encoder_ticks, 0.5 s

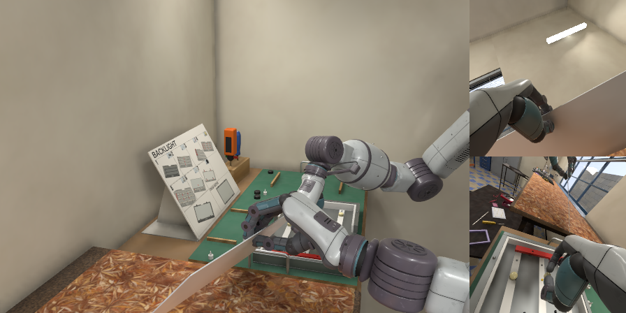R joints 40 13 -41 103 44 -80 -18, 591 109 51, 0 0 -100, 38 93 0, 1, tips 24 43 133, 28 72 136, 9 55 78. L joints -9 49 22 109 134 -13 -79, 623 520 252, 84 -22 -50, -48 12 -87, 0, tips 22 -46 151, 33 -62 153, 7 -64 153. Torso joints 554. Base. Camera 444 1195 599, 30 -91 -28, -95 -31 -1
2507,2200,1584,3215,2548,1138,1839,1,24,43,133,28,72,136,9,55,78,1941,2610,2299,3292,3576,1895,1147,0,22,-46,151,33,-62,153,7,-64,153,554,0,0,2048

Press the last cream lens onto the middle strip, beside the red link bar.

2494,2203,1582,3204,2545,1158,1828,0,24,48,131,28,67,133,9,56,78,1942,2607,2300,3292,3576,1893,1145,0,24,-69,142,28,-44,144,7,-52,146,554,0,0,2048
